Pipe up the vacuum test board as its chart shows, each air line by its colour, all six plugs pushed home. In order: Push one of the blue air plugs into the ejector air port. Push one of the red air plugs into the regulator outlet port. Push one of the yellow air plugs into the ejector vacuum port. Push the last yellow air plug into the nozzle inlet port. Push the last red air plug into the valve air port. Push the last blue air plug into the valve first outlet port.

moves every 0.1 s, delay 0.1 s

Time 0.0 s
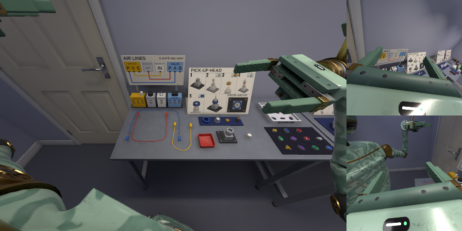C546 R537530300400506492492490599110e602579256 L423505341556508583583491445110e378570283

hold
B502500501
B506501502
R500500500 L500500500 B512502504
B518503505
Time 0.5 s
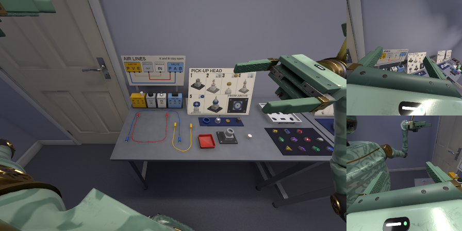C546 R537530300400506492492490599110e602579256 L423505341556508583583491445110e378570283

B523504507
B525504508
B525504508
B523503507
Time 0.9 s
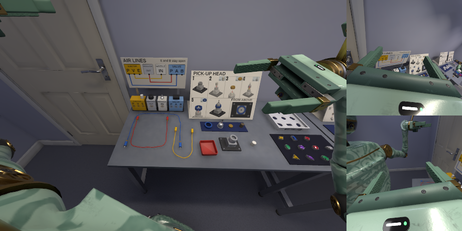C546 R537530300400506492492490599110e602579254 L423505341556508583583491445110e378570281

L500499499 B520503506
B516502504
B509502502
hold
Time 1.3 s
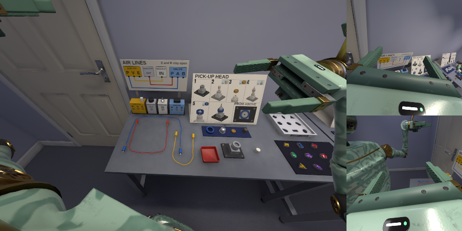C546 R537530300400506492492490599110e602579255 L423505341556508583583491445110e378570282

hold
hold
hold
hold
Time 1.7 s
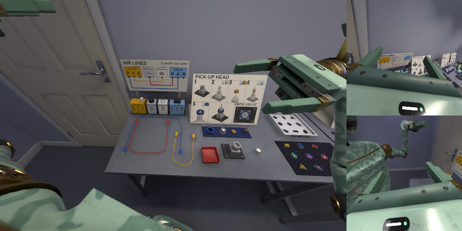C546 R537530300400506492492490599110e602579256 L423505341556508583583491445110e378570283

hold
hold
L501511499500502501500
L503524499501504502500
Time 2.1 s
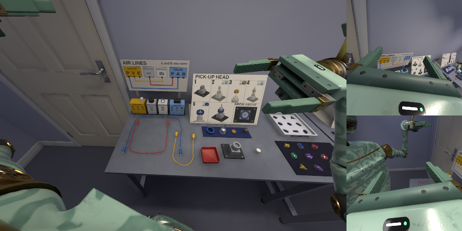C546 R537530300400506492492490599110e602579256 L423505341556508583583491445110e378570283

L504536498503511506500
L505542498504518510500
L505542498505523512500
L505540498505525513500
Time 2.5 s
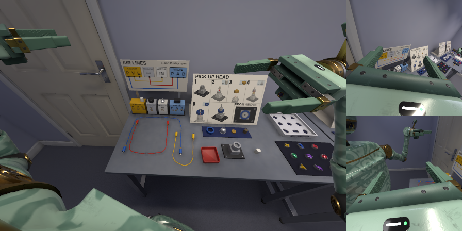C546 R537530300400506492492490599110e602579256 L425521341569511571571502430110e383582279

L504538498505525513500
L504538498505525513500
L504538498506525514500
L504538498506525514494
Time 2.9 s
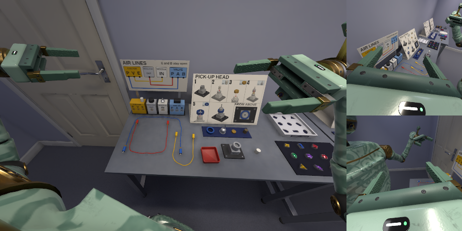C546 R537530300400506492492490599110e602579256 L427537340588521543540518410110e383584274

L504538498506524514500
L505538498505524514488e488479504
L505538498505525514500
L505538498506525514489
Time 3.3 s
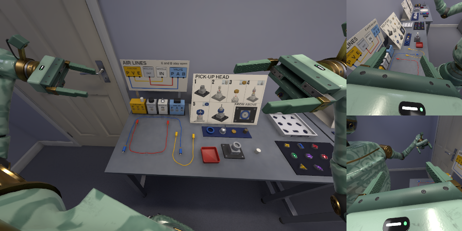C546 R537530300400506492492490599110e602578256 L429554339592537512501530405092e378577273

L504538498506524514500
L504538498506524513488
L505538498506524513500
L505536499506523513488
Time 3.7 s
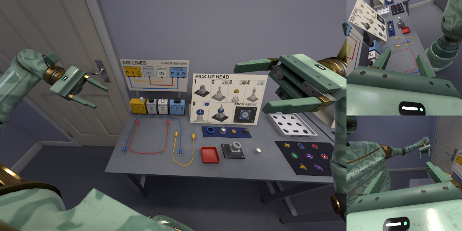C546 R537529300400506492492490599110e602578256 L431570338583553483461534414069e373563278

L503530499505519511500e502465520
L500524498504515509500e507490518
L501521498503513507500
L502523499503514508488
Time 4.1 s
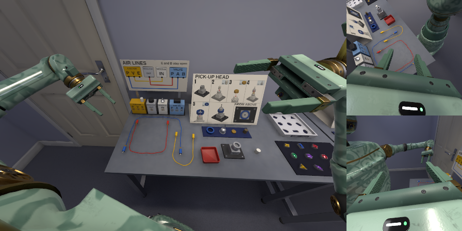C546 R537530300400506492492490599110e602579256 L432582337567566467435531431057e374550286

L504529499504518510500
L505533499505521512489
L504528499505519510500
L503521499504515508500e510499513
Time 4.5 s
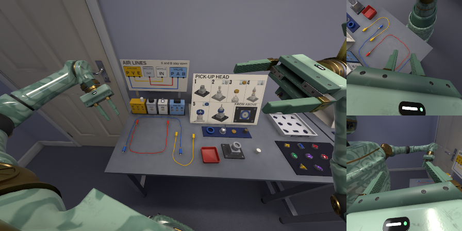C546 R537530300400506492492490599110e602579256 L434594337547576455415524452034e380557294

L503519498503512507500e506488512
L503518498503512507488e504480511
L502519498503512506500e504476511
L502519498503511506500e507475513
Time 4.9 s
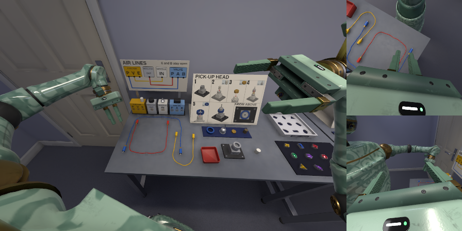C546 R537530300400506492492490599110e602579256 L435602337530582451406516470022e383553299

L501519497503511507500e510477515
L501519497503512507500e511479514
L501529496503515508500e515489516
L502539494504517509500
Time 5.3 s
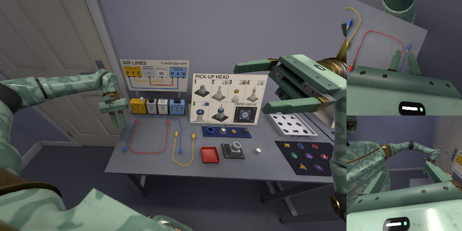C546 R537530300400506492492490599110e602579256 L436611336513586451401508488022e387544305

L502537492503512507500
L501527492502506504500
L500514494
L500505497
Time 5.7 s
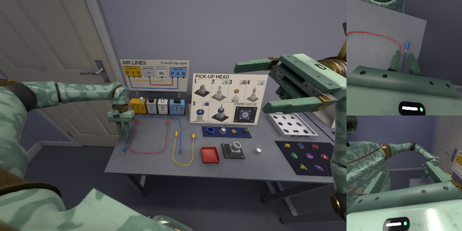C546 R537529300400506492492490599110e602578256 L436625333498588453400500504022e393546310

hold
hold
L497508497500500500505
L495517493
L494524490500500499500
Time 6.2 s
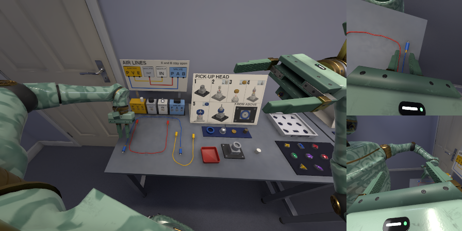C546 R537529300400506492492490599110e602578256 L436626332498588453400500504027e392547310

L494526489
L496525489
L498520491
L499515493
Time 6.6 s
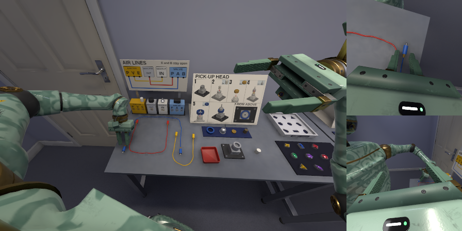C546 R537529300400506492492490599110e602578256 L434637328499588453400500504027e392551309

L499512494
hold
hold
L500503498500500500473
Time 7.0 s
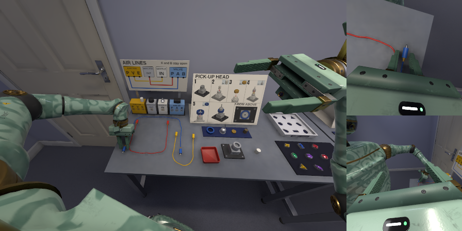C546 R537529300400506492492490599110e602578256 L433641326499588453400501503027e392553308

hold
L499503498
hold
hold
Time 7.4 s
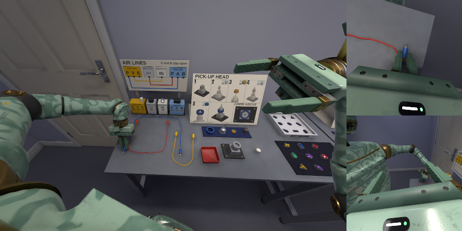C546 R537529300400506492492490599110e602578256 L434641326500589454400501503013e392553308

hold
L498493502499497501500
L497483507499493501500
L499478510500484501500
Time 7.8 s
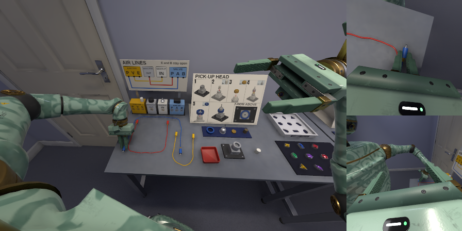C546 R537529300400506492492490599110e602578256 L433639327501588453400501500013e391552308

L500479511500476501500
L500484511500472500500
L500487511501471500500
L499489512501470500500
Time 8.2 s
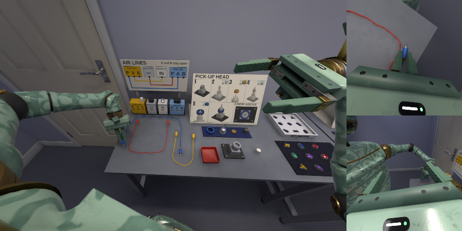C546 R537529300400506492492490599110e602578256 L433632332515589456406500467013e387550305

L499490513500470500500
L499491514500470500500
L500493515500471500500
L500494515501471500500
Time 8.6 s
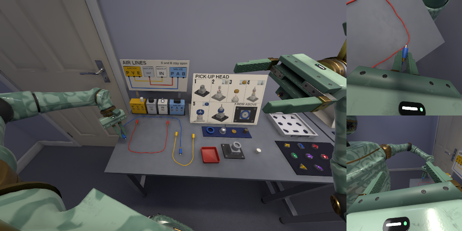C546 R537529300400506492492490599110e602578256 L433628337532589467429499430013e383548299

L499495515501470500500
L499496516501470500500
L499497516500470500500
L500499516500471500500
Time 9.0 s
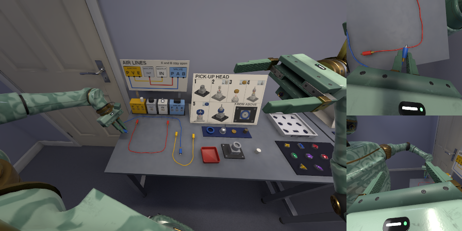C546 R537529300400506492492490599110e602578256 L433626344542589484465500406013e379547295

L499500516500471500500
L499500516501470500500
L499500516501470500500
L499501516500470500500
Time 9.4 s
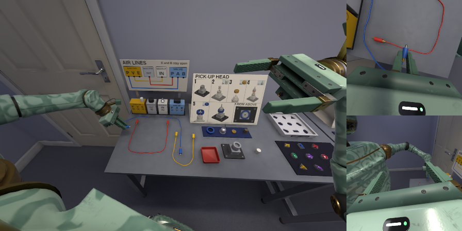C546 R537529300400506492492490599110e602578256 L432626351544590503507500400013e377546292

L500501516500470500500
L499501516500470500500
L499501515500470500500
L500502515500470500500e503498505
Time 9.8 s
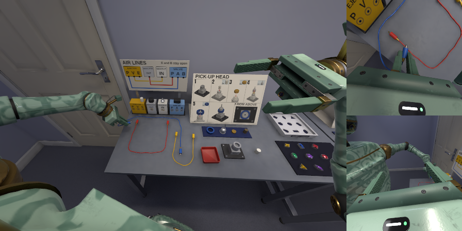C546 R537529300400506492492490599110e602578256 L432627358539590522548500413013e376546291

L500502516500470500500
L500501517500470500500
L499503515500470501500
L500502516500470501500
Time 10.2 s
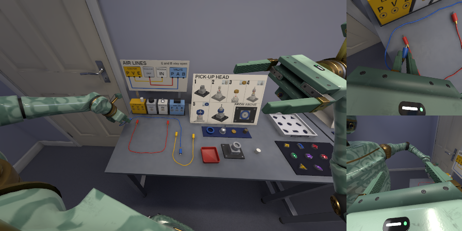C546 R537530300400506492492490599110e602579256 L432629365526590536581500441013e378547293

L500502516500470500500
L500503517500470500500
L500504518500472500500
L500505519500479500500
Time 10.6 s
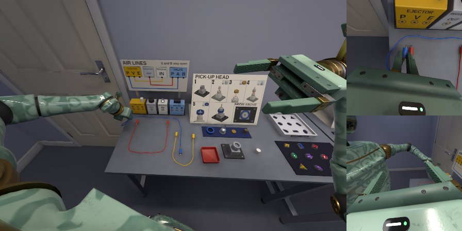C546 R537530300400506492492490599110e602579256 L432630372508590543598501479013e382549299

L500505519500487500500
L500503512
hold
hold
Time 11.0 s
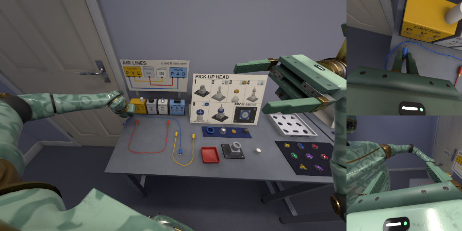C546 R537530300400506492492490599110e602579256 L432632378501590544600501496013e388552304

hold
hold
L499499508501499500500
L499499515
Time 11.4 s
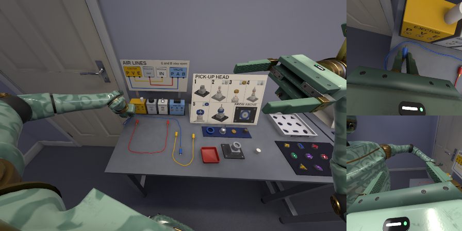C546 R537530300400506492492490599110e602579256 L432632379501590544600501496013e388552304

L499499517501499500500
L500499515501499500500
L499498513
L500498511
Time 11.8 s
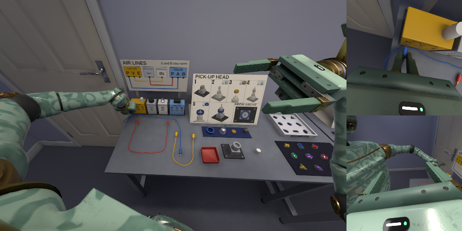C546 R537530300400506492492490599110e602579256 L432632385501589545600501497013e391553307

L500499511
L500499513
L500499512
hold
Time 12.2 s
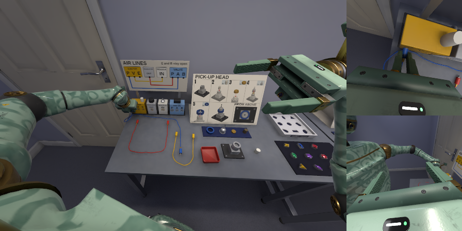C546 R537530300400506492492490599110e602579257 L432632388501590544600501497013e393554310

hold
L500499504
L500499500
L500499499
L500499498
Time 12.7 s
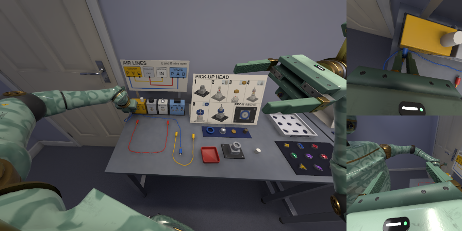C546 R537530300400506492492490599110e602579256 L432632388500590544600501497013e393554309

L500499498
hold
hold
L500499498500500500512
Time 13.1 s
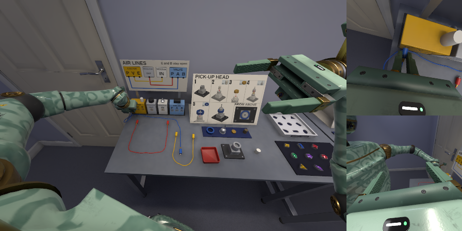C546 R537530300400506492492490599110e602579256 L432632387501589545600501497013e392554308

hold
hold
hold
L500494496
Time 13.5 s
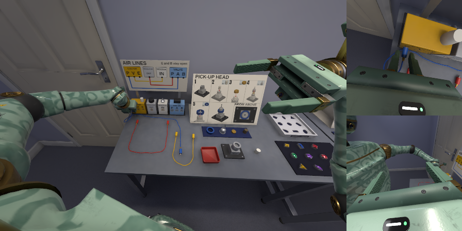C546 R537530300400506492492490599110e602579256 L432631387501589545600501497025e392554308

L500484489
L502477478
L506475465502500500500
L511484457503500500500
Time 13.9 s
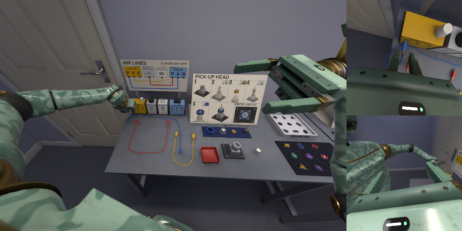C546 R537530300400506492492490599110e602579256 L433625381500589546600501497025e389551305

L517498455503500500500
L517513465502500500508
L511520483e503504503
L505518496500500499500
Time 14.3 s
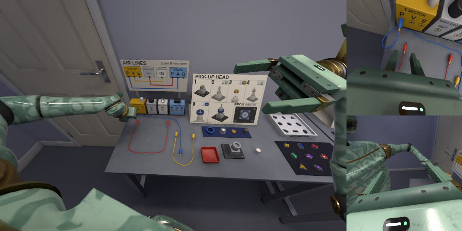C546 R537530300400506492492490599110e602579256 L439625365500587550600501497033e383550300

hold
L500502499
hold
hold
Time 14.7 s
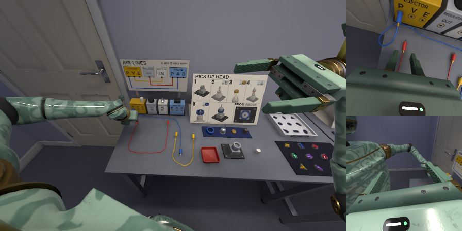C546 R537530300400506492492490599110e602579256 L439629365501587550600500497033e384551301

hold
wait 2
L500509506
L500520511501500500500
L500525513
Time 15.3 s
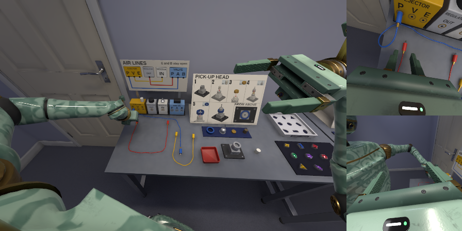C546 R537530300400506492492490599110e602579256 L439631367501587550600500497033e385551302

L500524513501501500500
L500520511
L500514507
L500507503
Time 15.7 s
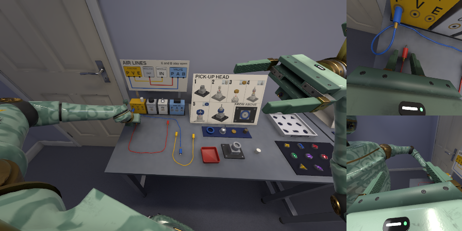C546 R537530300400506492492490599110e602579256 L439641372501586551600500497033e389556305

hold
L500500500500500500468
hold
hold
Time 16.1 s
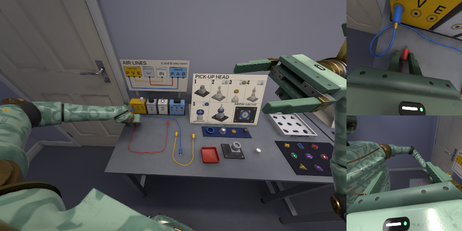C546 R537530300400506492492490599110e602579256 L439642373501586551600500497013e390557305

hold
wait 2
L502490500
L504478500
L509465501
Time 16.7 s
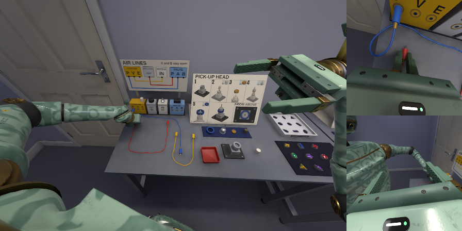C546 R537530300400506492492490599110e602579256 L440641372501586551600500497012e390557305

L515460501
L528466502e510489512
L539478503499501500500
L543496507
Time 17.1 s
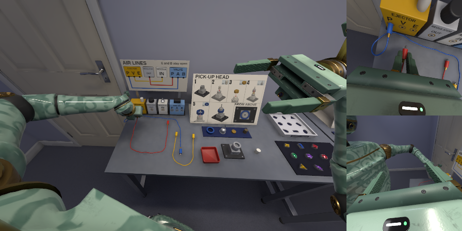C546 R537530300400506492492490599110e602579256 L446626373502586551600500497012e390552307

L539510510
L525517512
L511515512
L503509508
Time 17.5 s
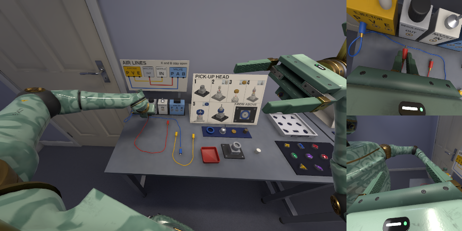C546 R537530300400506492492490599110e602578256 L461628377502587550600500496012e402555315

hold
hold
hold
hold
L499500507
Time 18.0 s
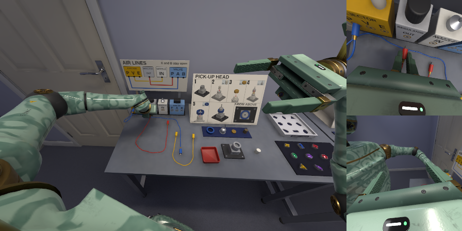C546 R537530300400506492492490599110e602578256 L462631379502587550600500496012e404557316

L499500514
L499499515
L500499512
L500499510
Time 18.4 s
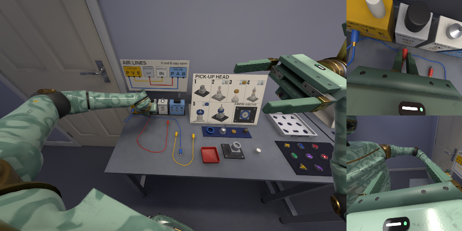C546 R537530300400506492492490599110e602578256 L462631384502587550600500496012e406557317

L500499509
L500499511
L500499513
hold
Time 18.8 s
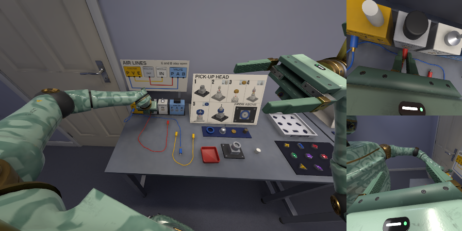C546 R537529300400506492492490599110e602579257 L462631387502587549600500496012e408557318

L499499508
hold
hold
L499498504
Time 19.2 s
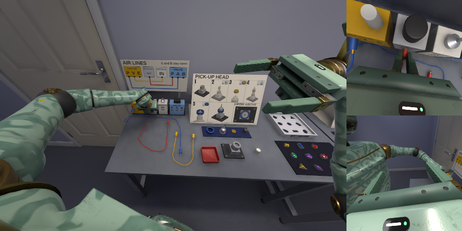C546 R537529300400506492492490599110e602579257 L462631388502588548600500496012e409558319

L499498501
L499498499
L499498498
hold
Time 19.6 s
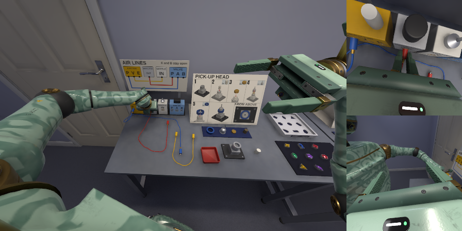C546 R537530300400506492492490599110e602578256 L462631387502587549600500496012e408557318

hold
L500499499
hold
hold
hold
